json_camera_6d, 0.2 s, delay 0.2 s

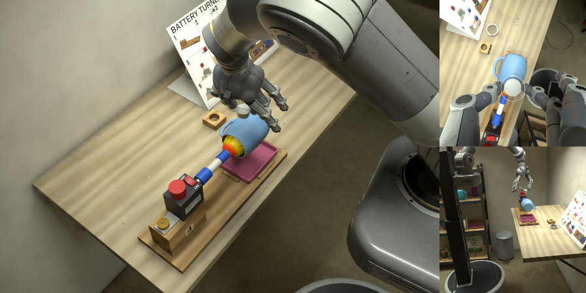R 58 -101 1092, 15 39 91, 92 28 -27, 35, tips 0 -30 176, 30 94 177, 0 28 178, -30 95 177. Base. Camera 1056, -3 -64 -77
{"arm": {"position": [0.058, -0.101, 1.092], "rotation": [0.363, -0.876, 0.317, 0.920, 0.283, -0.269], "gripper": 0.035, "thumb": [0.000, -0.030, 0.176], "index": [0.030, 0.094, 0.177], "middle": [0.000, 0.028, 0.178], "ring": [-0.030, 0.095, 0.177]}, "base": [0.000, 0.000, 0.000]}

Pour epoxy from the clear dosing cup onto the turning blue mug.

{"arm": {"position": [0.058, -0.101, 1.092], "rotation": [0.363, -0.876, 0.317, 0.920, 0.283, -0.269], "gripper": 0.020, "thumb": [0.000, -0.022, 0.174], "index": [0.030, 0.094, 0.177], "middle": [0.000, 0.017, 0.175], "ring": [-0.030, 0.095, 0.177]}, "base": [0.000, 0.000, 0.000]}
